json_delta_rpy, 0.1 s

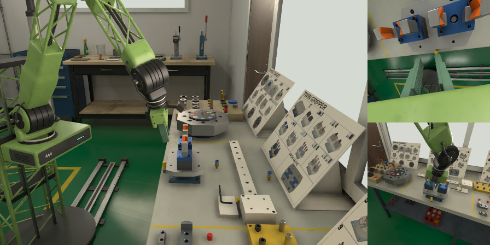R 762 -62 137, 8 27 -96, 40 -89 -22, 27. Camera 1154 -875 535, -35 87 -35, 93 37 0

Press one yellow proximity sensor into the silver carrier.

{"arm": {"position": {"x": -4.6, "y": -1.7, "z": -18.2}, "rotation": {"roll": -3.6, "pitch": 1.3, "yaw": -0.8}}}
